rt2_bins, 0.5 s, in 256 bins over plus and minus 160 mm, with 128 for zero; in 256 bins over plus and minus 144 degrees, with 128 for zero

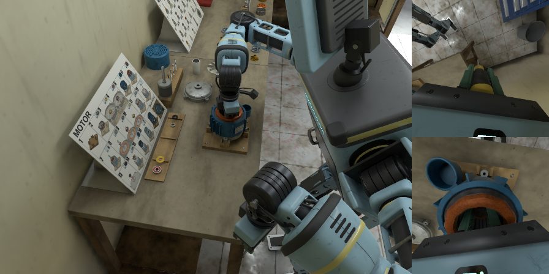R 370 -200 80, -3 0 -100, -9 100 0, 26. L 394 350 258, 0 0 -100, 77 64 0, 29. Base. Camera 531 641 927, -6 -67 -74, -100 9 1

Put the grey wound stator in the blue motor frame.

0 127 128 117 128 128 128 167 128 128 128 128 128 128 255 128 128 128
